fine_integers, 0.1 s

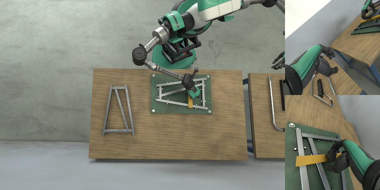R 524 -227 83, -1 -3 -100, 85 52 -2, 57, tips 15 10 124, 24 83 126, 6 83 125, -10 40 66, -21 39 59. L 584 357 170, 27 -33 -91, -58 70 -42, 36, tips 15 -21 124, 23 -72 126, 6 -73 126, -10 -41 66, -21 -40 59. Base. Camera 527 -625 1200, -11 5 -99, 40 92 0
52413,-22743,8257,15374,27375,-460,5741,1457,1040,12419,2419,8255,12560,605,8306,12544,-984,4024,6561,-2139,3939,5910,58378,35672,17007,-9898,27598,-6100,3639,1457,-2092,12431,2341,-7211,12557,586,-7252,12555,-960,-4074,6621,-2141,-3952,5902,0,0,0

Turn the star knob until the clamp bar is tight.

52588,-22901,8119,8830,30165,-323,5755,1450,986,12418,2419,8236,12559,607,8240,12540,-986,4026,6554,-2077,3905,5929,58394,35699,16912,-9906,27610,-6091,3633,1474,-2075,12425,2344,-7205,12559,583,-7258,12552,-961,-4077,6636,-2121,-3949,5836,8,-2,0
